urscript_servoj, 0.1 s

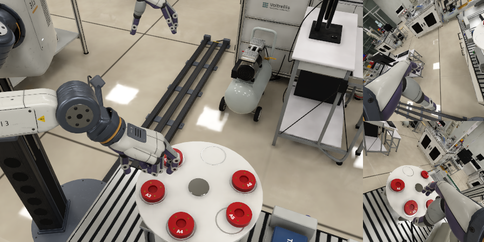R joints 52 109 -57 121 86 -46 20, 418 -476 1195, 0 0 -100, 100 0 0, 74, tips 15 2 124, 24 92 125, 6 92 125, -10 41 66, -21 39 60. L joints 111 13 -88 113 -105 94 -80, 449 -52 1289, 0 0 -100, -100 0 0, 96, tips 15 12 123, 21 -106 124, 4 -106 125, -13 -107 122, -28 -104 102. Torso joints 867. Base. Camera 451 -916 1746, 6 72 -69, 100 -9 0
servoj([0.9075, 1.9011, -0.9887, 2.1062, 1.5075, -0.8048, 0.3522]) # right
rq_move(58) # right
set_thumb([0.015, 0.002, 0.124]) # right
set_index([0.024, 0.092, 0.125]) # right
set_middle([0.006, 0.092, 0.125]) # right
set_ring([-0.010, 0.041, 0.066]) # right
set_little([-0.021, 0.039, 0.060]) # right
servoj([1.9432, 0.2258, -1.5441, 1.9781, -1.8294, 1.6433, -1.4002]) # left
rq_move(0) # left
set_thumb([0.015, 0.012, 0.123]) # left
set_index([0.021, -0.106, 0.124]) # left
set_middle([0.004, -0.106, 0.125]) # left
set_ring([-0.013, -0.107, 0.122]) # left
set_little([-0.028, -0.104, 0.102]) # left
set_torso([0.867])
set_base([0.000, 0.000, 0.0000])

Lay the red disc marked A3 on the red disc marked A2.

servoj([0.8892, 1.8915, -1.0204, 2.1073, 1.4636, -0.7628, 0.3759]) # right
rq_move(56) # right
set_little([-0.021, 0.039, 0.059]) # right
servoj([1.9433, 0.2262, -1.5440, 1.9791, -1.8293, 1.6434, -1.3998]) # left
set_base([0.000, 0.000, -0.0003])
